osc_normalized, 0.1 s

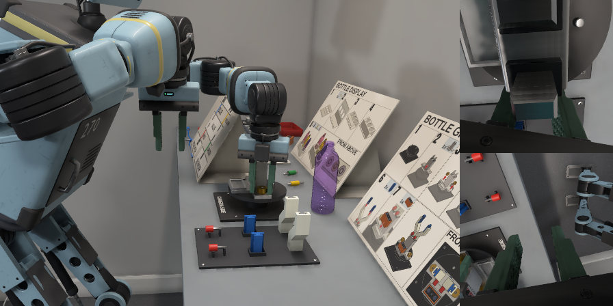R 343 -218 202, -1 8 -100, -99 -16 0, 33. L 527 -89 73, 0 0 -100, 100 -9 0, 30. Base. Camera 527 -1025 425, -8 96 -28, 100 9 3

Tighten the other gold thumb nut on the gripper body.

[0.000, 0.000, 0.000, 0.000, 0.000, 0.000, 0.39, 0.000, 0.000, 0.000, 0.000, -0.001, 0.120, 0.46, 0.000, 0.000, 0.000]
